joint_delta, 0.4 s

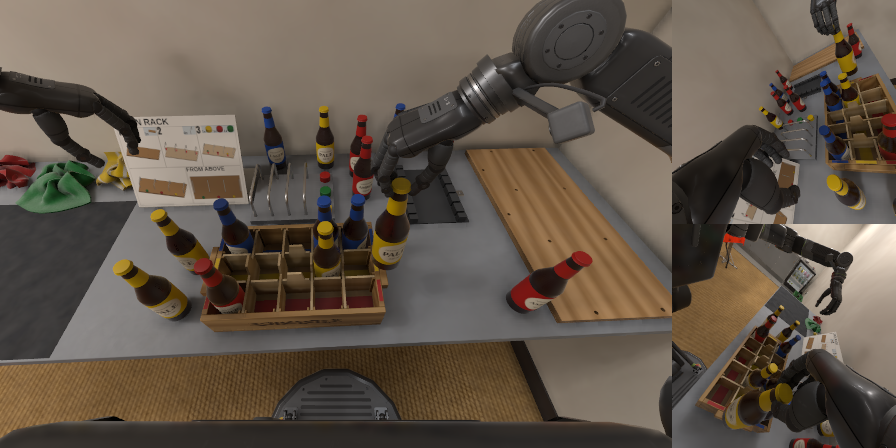R joints 91 51 -68 116 112 -73 -21, 359 -99 1145, 3 3 -100, 4 100 3, 19, tips 16 31 124, 21 65 126, 4 64 126, -13 58 122, -28 60 110. L joints 92 77 -72 91 118 -77 -39, 443 380 1144, 5 -7 -100, -57 82 -9, 40, tips 15 -19 125, 21 -74 125, 4 -74 126, -13 -75 122, -28 -76 110. Torso joints 340. Base. Head 0 52. Camera 73 1 1425, 61 0 -79, 0 -100 0

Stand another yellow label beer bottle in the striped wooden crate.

R505414478451474518491485t500516495i499491498m501492497r500500500l500500500 L504499502501500496504501t500500500m500500500r500500500l500501500 T497 B500500500 E499500
